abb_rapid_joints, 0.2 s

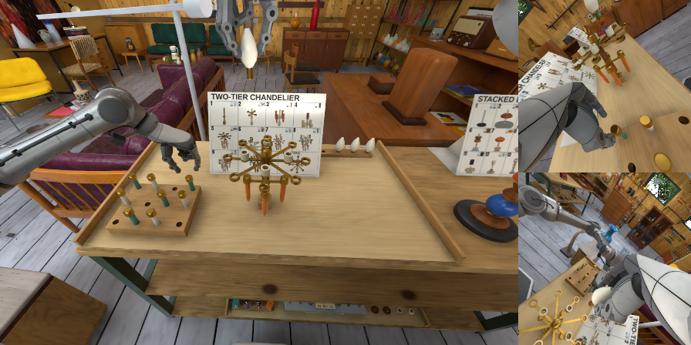R joints 113 42 -62 79 133 -81 -27, 575 44 1258, 1 -1 -100, -16 99 -1, 26, tips 15 29 134, 26 72 136, 7 71 135, -12 46 60. L joints 49 68 -34 116 101 -71 -22, 582 246 938, 0 0 -100, -26 97 0, 21, tips 14 -25 135, 16 -78 136, 7 -47 80, -11 -44 71. Torso joints 631. Base. Camera 138 6 1335, 74 3 -67, 4 -100 0
T_ROB_R: MoveAbsJ [113.5,42.3,-62.0,79.2,132.5,-81.0,-27.3], vmax, fine, tool0;
T_ROB_R: g_MoveTo 25.9;
T_ROB_R: Set_thumb [15.0,29.0,134.0];
T_ROB_R: Set_index [25.9,71.5,135.5];
T_ROB_R: Set_middle [6.6,70.6,135.3];
T_ROB_R: Set_ring [-11.5,46.2,60.2];
T_ROB_L: MoveAbsJ [49.3,68.3,-34.1,115.8,100.7,-71.3,-22.3], vmax, fine, tool0;
T_ROB_L: g_MoveTo 21.3;
T_ROB_L: Set_thumb [14.3,-24.7,134.5];
T_ROB_L: Set_index [16.0,-77.6,135.9];
T_ROB_L: Set_middle [6.9,-46.9,80.0];
T_ROB_L: Set_ring [-10.7,-43.5,70.9];
Set_torso [630.5];
Set_base [0.0,0.0,0.0];

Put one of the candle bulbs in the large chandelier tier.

T_ROB_R: MoveAbsJ [109.8,40.7,-61.8,83.5,133.4,-78.7,-32.0], vmax, fine, tool0;
T_ROB_R: g_MoveTo 11.0;
T_ROB_R: Set_thumb [16.0,50.0,127.9];
T_ROB_R: Set_index [23.9,59.5,132.2];
T_ROB_R: Set_middle [6.1,61.3,131.4];
T_ROB_L: MoveAbsJ [49.5,68.2,-34.1,115.8,100.6,-71.4,-22.2], vmax, fine, tool0;
T_ROB_L: Set_thumb [14.0,-24.8,134.5];
T_ROB_L: Set_index [15.8,-77.1,135.9];
T_ROB_L: Set_middle [6.7,-47.0,79.5];
T_ROB_L: Set_ring [-10.7,-43.7,70.5];
Set_torso [629.6];
Set_base [0.0,0.1,0.0];
